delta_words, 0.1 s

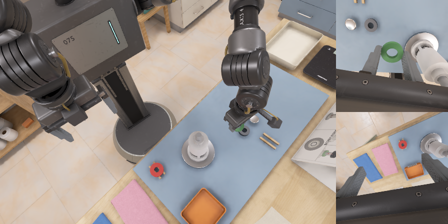R -237 410 195, 0 100 0, 82 0 57, 110. L 158 642 269, 0 100 0, -82 0 -57, 40. Base. Camera 840, -11 88 45, 99 12 0

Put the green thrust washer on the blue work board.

R left 1 L right 11 down 47 near 3 tipaway 0 close 4 B500500500
